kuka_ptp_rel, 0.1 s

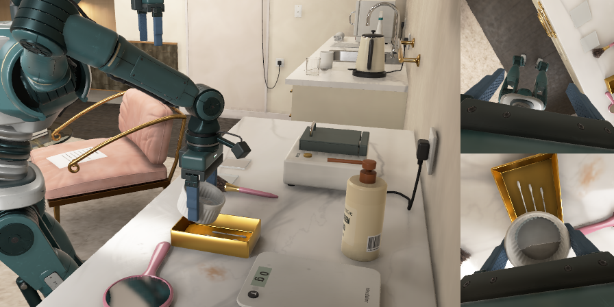R joints 18 119 -45 113 -70 60 -134, 276 -512 985, -2 2 -100, -71 -71 0, 89. L joints 136 11 -97 89 -45 94 -104, 353 -16 1255, 0 0 -100, 0 -100 0, 110. Torso joints 434. Camera -92 -1333 1410, 44 84 -33, 89 -46 0

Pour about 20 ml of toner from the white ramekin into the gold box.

R: PTP_REL {A1 -0.40, A2 -1.24, A3 0.76, A4 -2.09, A5 1.85, A6 2.76, A7 -1.75}
R: GRIP(79.2)
L: PTP_REL {A1 -0.01, A2 -0.03, A3 -0.01, A4 -0.05, A5 -0.01, A6 0.01, A7 -0.01}
